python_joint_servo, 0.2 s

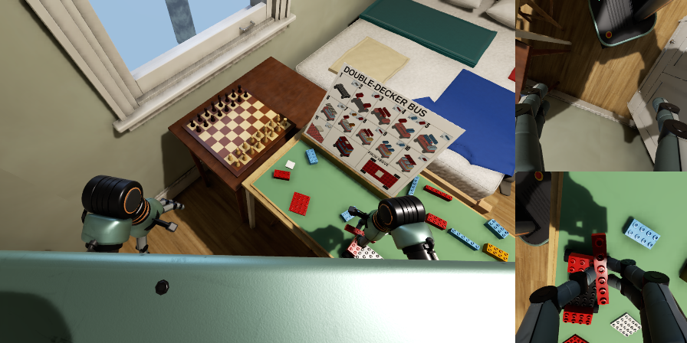R joints -25 22 116 18 -87 37, 289 -323 118, 3 -2 -100, 89 -46 4, 9, tips 0 -13 144, 12 13 146, -12 13 146. L joints -26 12 141 11 -114 -11, 258 257 241, 0 0 -100, -93 36 0, 126, tips 0 75 145, 12 -74 147, -12 -74 147. Torso joints 880. Base. Camera 114 1 862, 46 1 -89, 2 -100 0
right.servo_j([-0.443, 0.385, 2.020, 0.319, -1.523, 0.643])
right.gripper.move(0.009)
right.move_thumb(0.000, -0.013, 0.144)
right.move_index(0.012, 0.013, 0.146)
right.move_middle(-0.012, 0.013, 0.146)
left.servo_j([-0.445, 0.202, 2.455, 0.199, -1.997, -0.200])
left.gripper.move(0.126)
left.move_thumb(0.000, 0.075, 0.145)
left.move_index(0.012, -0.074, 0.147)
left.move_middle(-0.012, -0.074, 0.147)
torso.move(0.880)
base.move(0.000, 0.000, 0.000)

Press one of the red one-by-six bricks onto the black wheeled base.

right.servo_j([-0.612, 0.520, 2.082, 0.391, -1.400, 0.871])
right.gripper.move(0.000)
right.move_thumb(0.000, 0.014, 0.129)
right.move_index(0.012, -0.010, 0.135)
right.move_middle(-0.012, -0.009, 0.135)
